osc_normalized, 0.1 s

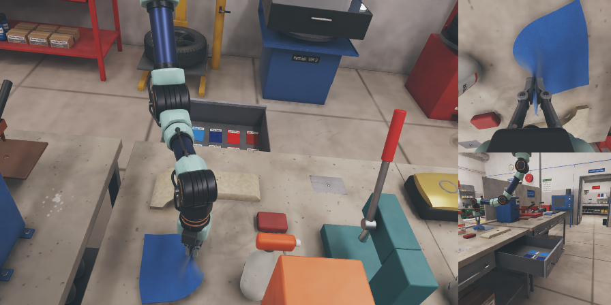R 502 -79 243, 0 0 -100, -63 -77 0, 4. Base. Camera 930 -279 1001, -64 39 -66, 44 89 11

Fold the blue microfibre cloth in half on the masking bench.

[-0.031, 0.019, -0.050, 0.000, 0.000, 0.000, 0.99, 0.000, 0.000, 0.000]
